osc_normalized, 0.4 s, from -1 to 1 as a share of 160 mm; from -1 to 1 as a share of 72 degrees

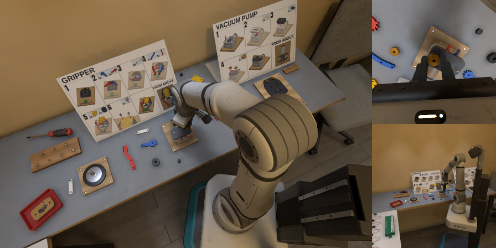R 273 -273 890, 0 0 -100, 39 92 0, 24. Base. Camera 196 114 1651, 10 -46 -88, -99 -14 -3

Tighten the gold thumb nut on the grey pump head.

[0.002, 0.000, 0.000, 0.000, 0.002, -0.173, 0.30, 0.000, 0.000, 0.000]
